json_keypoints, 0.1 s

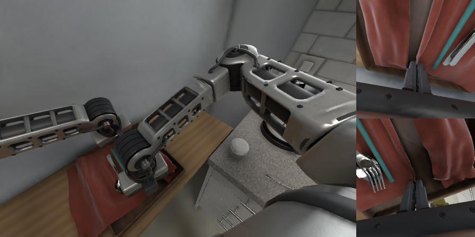R 273 -3 19, 0 1 -100, 18 -98 -1, 4. L 476 68 27, 30 6 -95, -35 93 -6, 2. Base. Head -22 45. Camera 115 -30 450, 66 -27 -71, -37 -93 0
{"right": {"points": [273.4, -3.7, 138.6, 271.1, 9.2, 18.7, 275.4, -14.6, 18.5]}, "left": {"points": [440.1, 61.7, 141.8, 471.9, 78.6, 26.8, 479.7, 58.2, 28.0]}, "base": [0.0, 0.0, 0.000], "head": [-0.384, 0.785]}

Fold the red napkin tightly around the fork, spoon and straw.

{"right": {"points": [273.4, -5.7, 135.6, 271.4, 4.7, 15.6, 275.1, -15.5, 15.5]}, "left": {"points": [440.4, 61.6, 141.7, 472.5, 77.6, 26.8, 479.6, 59.0, 27.9]}, "base": [0.1, 0.0, 0.000], "head": [-0.383, 0.785]}
